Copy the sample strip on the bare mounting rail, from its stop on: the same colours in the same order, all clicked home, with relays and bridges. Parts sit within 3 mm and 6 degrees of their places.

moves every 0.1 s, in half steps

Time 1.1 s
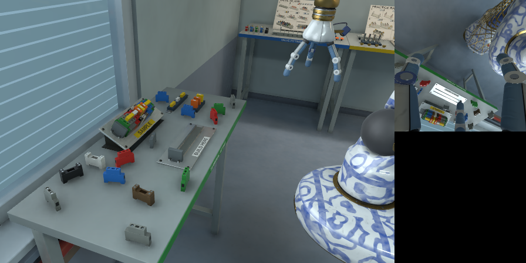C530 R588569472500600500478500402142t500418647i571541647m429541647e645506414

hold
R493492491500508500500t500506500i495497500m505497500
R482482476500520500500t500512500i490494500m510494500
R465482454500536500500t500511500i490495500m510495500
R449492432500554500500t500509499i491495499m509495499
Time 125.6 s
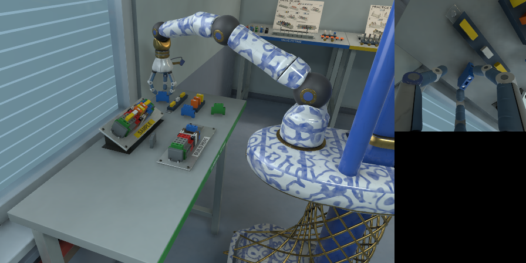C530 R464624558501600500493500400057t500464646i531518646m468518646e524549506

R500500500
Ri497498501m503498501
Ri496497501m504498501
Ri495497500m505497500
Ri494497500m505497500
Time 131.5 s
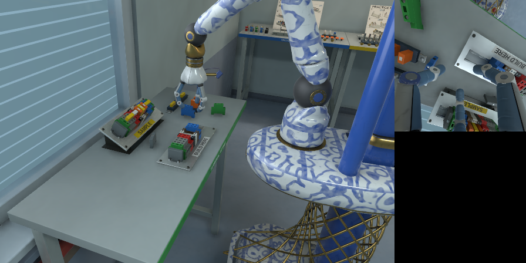C530 R498614502500600501463501407061t500460647i533518647m467518647e558505468

R488502609500506500500t500504500e456524537
R489508605500506500500i499501500
R491518585500506500500
R494524560
R499516530
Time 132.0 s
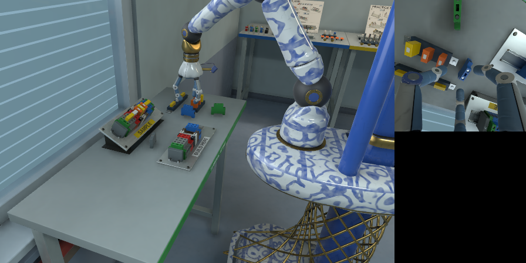C530 R495618525500600500459500409058t500463647i532519647m468518647e546512479

hold
hold
hold
Rt500490501i501500500m500501500
Rt500488501
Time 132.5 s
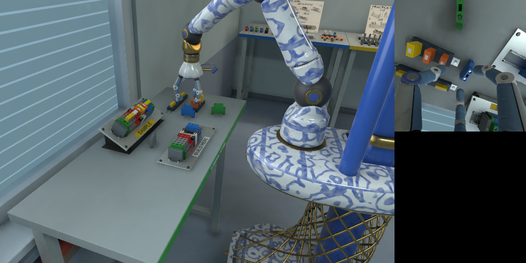C530 R495618525500600500459500409062t500458647i532519647m468519647e546513479

Rt500488501
Rt500488500
Rt500488500
Rt500488499
Rt500488499
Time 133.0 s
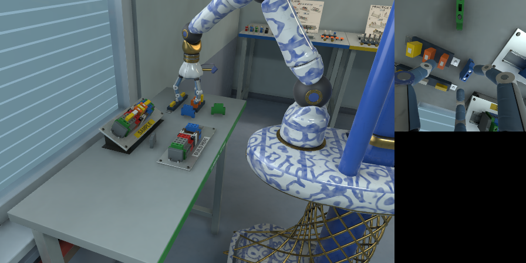C530 R495618525500600500459500409075t500439647i532519647m468519647e546513479

Rt500488498
Rt500488497
Rt500488497
Rt500488496
Rt500488496
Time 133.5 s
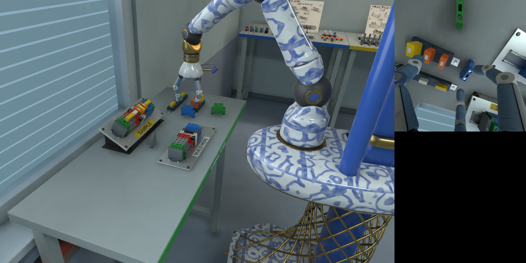C530 R495618525500600500459500409088t500419643i532519647m468519647e546513479

R500502500t500488495
R500512498t500491496
R502522496t500493497
R502528498t500495498
R500526500t500496499
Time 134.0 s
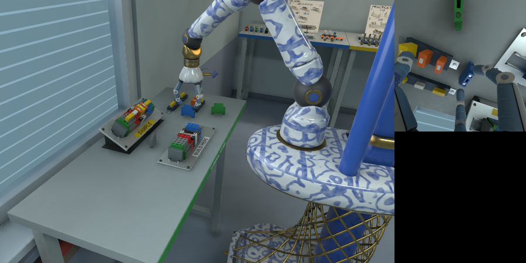C530 R495623525500600500459500409096t500406637i532519647m468519647e544514480

R500516500t500496499
Rt500496499
Rt500496498
Rt500495498
Rt500495497i494497500m505497500
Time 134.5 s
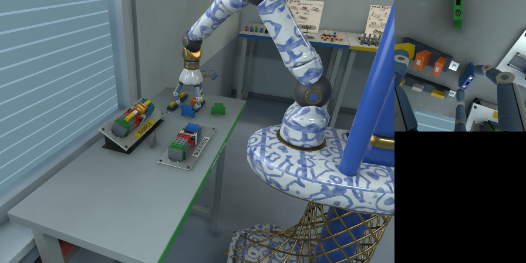C530 R495625525500600500459500409101t500399635i532519647m468519647e544515480

Rt500495497i496498501m504497501
Rt500495497i496498501m504497501
Ri496497500m504497500
Rt500496497i495497500m505497500
Rt500495496i494497499m506497499
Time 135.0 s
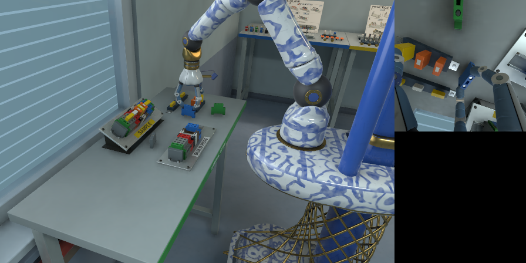C530 R495625525500600500459500409096t500392630i526515648m474515648e544515480

Ri494497499m506497499
Rt500497497i494497499m506497499
Rt500497497i494498499m506498499
Rm506499499
Rt500498498i494500499m506500499
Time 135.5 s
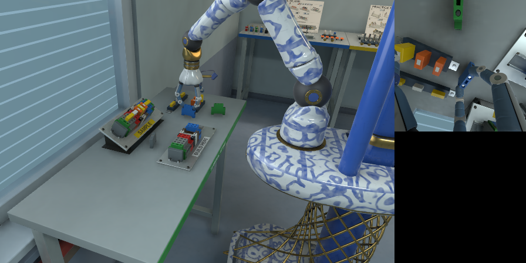C530 R495625525500600500459500409096t500388627i525513648m475513648e544515480

Rt500498498
hold
R500496498
R501482492
R502466478500498500500
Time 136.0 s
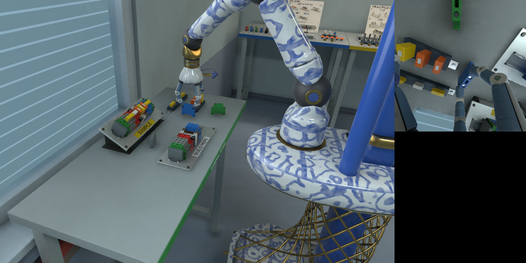C530 R495622523500600500459500409096t500388627i525513648m475513648e545514480

R508464449500496500500
R513472421498494500500
R516482407498494500500
R517490403498494498500
R517496403498494498500
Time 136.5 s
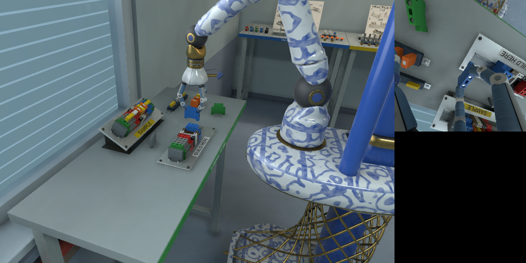C530 R499616500500600500464500407096t500388627i525513648m475513648e556506470

R516502409498494500500
R512510429498494500500
R507516452
R503512476
hold
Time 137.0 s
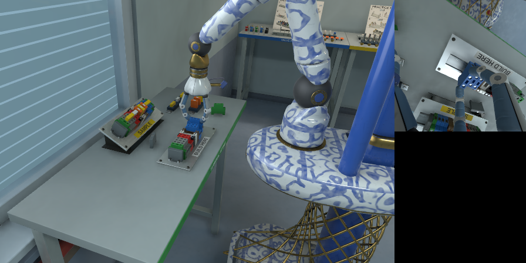C530 R502619486500600500467500405096t500388627i525513648m475513648e561504466

hold
hold
R498502496500498500500
R497506492500496500500
R497508492
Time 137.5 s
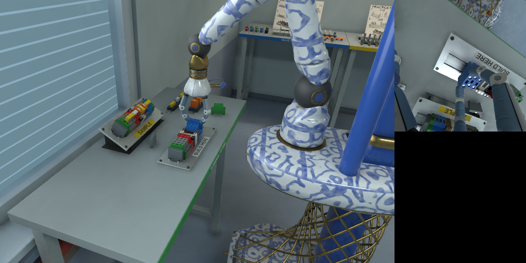C530 R502620485500600500469500405096t500388627i525513648m475513648e560505466

R498510496
R500510498
R500510498
R500510500
R500510500
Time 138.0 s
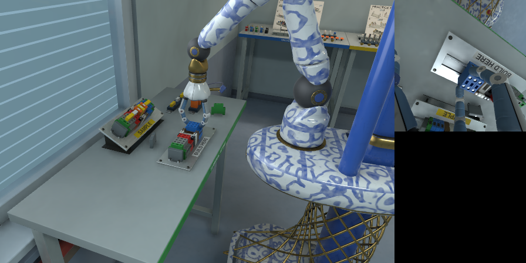C530 R501623485500600499469499405096t500388627i525513648m475513648e558505466

hold
R500504500
R500498500
R500492500
R500492500
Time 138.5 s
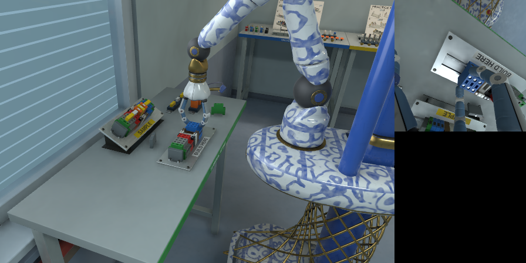C530 R501622485500600499469499405097t500388627i525513648m475513648e558505466

hold
hold
hold
R500500500t500536519i495498498m505498498
Rt500542519
Rt500539513
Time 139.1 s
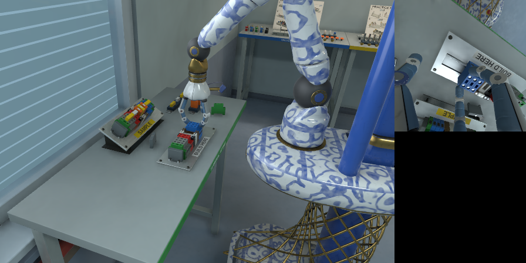C530 R501622484500600500469500405073t500423645i525513648m475513648e558505466

R502494502t500524503i496499498m505499498
R503478506500498500500t500518501
R508464517500496500500t500517501m504499499
R523468547500490500500t500515500i498500499m502500499
R538480577500484500500t500512500
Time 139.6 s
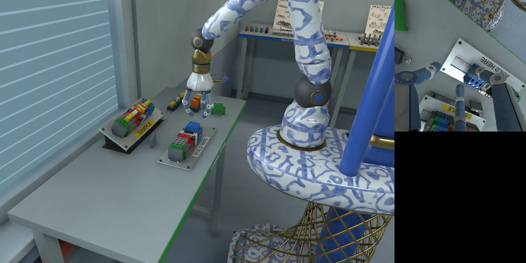C530 R505616492500600500475500403049t500452647i522512646m478512647e563503467

R544492591500480498500t500512500e510498517
R544498591500480498500t500509500i510506500m490506500
R542500591502480500500
R546500594502480500500
R546500592502480498500
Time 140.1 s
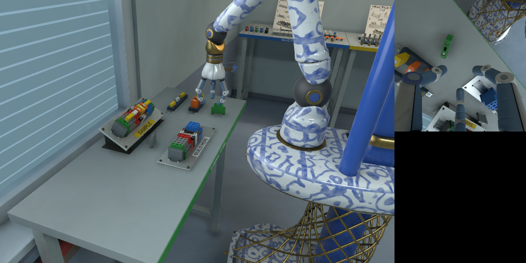C530 R517615518500600499494499400056t500463647i531518646m469518647e565504474

R543504587502482498500
R534512572500486498500
R525516551500490500500
R513510526502494500500
R505502507
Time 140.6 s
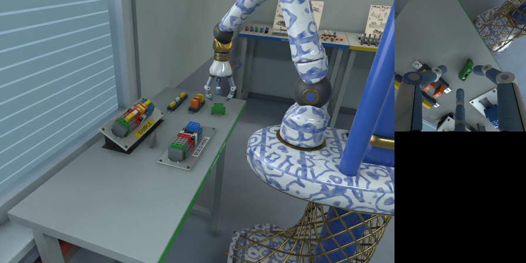C530 R524618533500600499504499400057t500463647i532518646m468518647e561506481

hold
hold
R500508500
R500516502
R500520502
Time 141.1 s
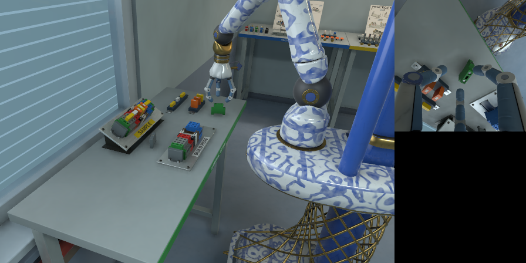C530 R524620533500600500504500400057t500463647i532518646m468518647e560506482

R500520500
R500520500
R500516500
R500510500
hold
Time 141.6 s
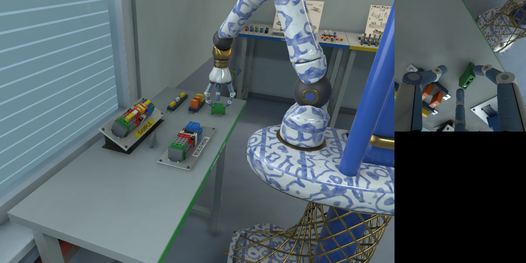C530 R523625533500600500504500400057t500463647i532518646m468518647e558508484

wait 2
Ri497498501m504498501
hold
Ri497498501
Ri496498501m505497501
Ri495497501m505497500
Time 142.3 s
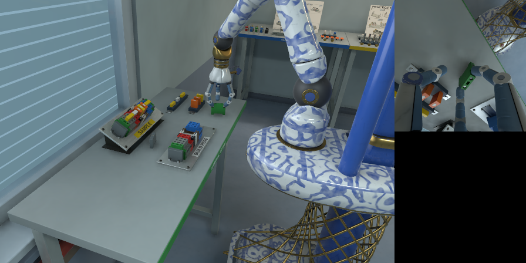C530 R523625533500600500504500400050t500463647i528516648m473515648e558508484

Ri495497500m506497500
Ri494497499m507496499
Ri493497498m507497498
hold
hold
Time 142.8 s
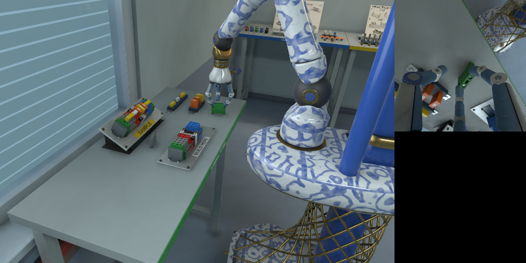C530 R523625533500600500504500400046t500463647i526513648m476512648e558508484

R495478487500502500500m506500499
R485456470500506500500
R470458440502514500500
R455474413500522500500
R448486400498526500500
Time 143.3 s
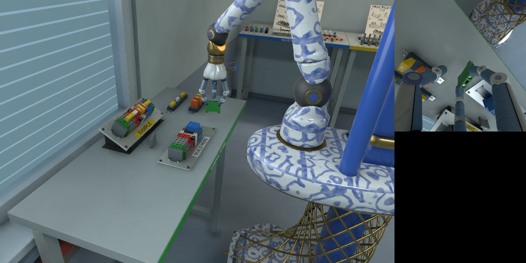C530 R516616517500600501491501400046t500463647i526513648m476513648e564504476

R449494398498526500500
R449498398498526500500
R450504402498524500500e488502466
R460514421498520500500
R472520445498514502500
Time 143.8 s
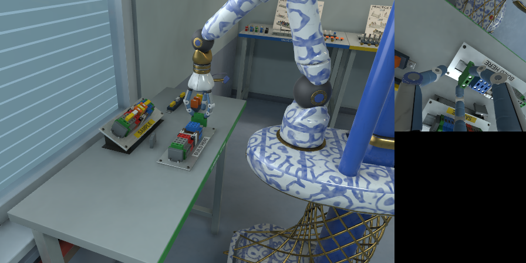C530 R504618492501600500470500405046t500463647i526513648m476513648e562504467

R485514472
hold
R500500500500500500500
hold
hold
